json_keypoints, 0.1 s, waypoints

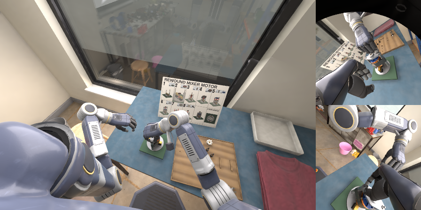R 335 146 152, 0 0 -100, -25 97 0, 0, tips 16 35 125, 16 57 126, 7 44 65, -10 43 58, -21 41 52. L 350 286 154, 10 -18 -98, -46 87 -21, 19, tips 15 -30 125, 21 -64 125, 4 -65 126, -12 -65 122, -28 -67 109. Base. Camera 105 28 764, 60 22 -77, 34 -94 0
{"right": {"points": [335.0, 145.7, 271.7, 338.0, 136.4, 151.6, 332.9, 156.0, 151.7], "thumb": [15.6, 35.3, 124.6], "index": [15.9, 56.6, 126.0], "middle": [6.7, 44.4, 64.5], "ring": [-9.9, 42.5, 57.5], "little": [-21.3, 41.2, 52.1]}, "left": {"points": [337.7, 307.9, 271.4, 340.8, 303.4, 149.9, 358.7, 269.3, 158.1], "thumb": [15.0, -29.9, 124.6], "index": [21.0, -64.0, 125.3], "middle": [4.1, -64.5, 125.5], "ring": [-12.4, -65.2, 121.7], "little": [-27.6, -67.4, 109.5]}, "base": [0.0, 0.0, 0.000]}

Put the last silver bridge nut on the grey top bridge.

{"right": {"points": [334.8, 145.5, 271.5, 338.6, 133.9, 151.5, 332.1, 158.3, 151.6], "thumb": [15.6, 31.2, 124.7], "index": [14.8, 60.9, 126.0], "middle": [6.7, 44.4, 64.4], "ring": [-10.0, 42.7, 57.4], "little": [-20.9, 41.2, 52.0]}, "left": {"points": [337.6, 307.1, 271.6, 340.6, 302.9, 150.1, 359.0, 269.0, 158.1], "thumb": [15.1, -29.5, 124.7], "index": [21.0, -64.1, 125.3], "middle": [4.1, -64.4, 126.1], "ring": [-12.5, -65.7, 121.7], "little": [-27.5, -67.3, 109.4]}, "base": [0.3, 0.2, 0.000]}
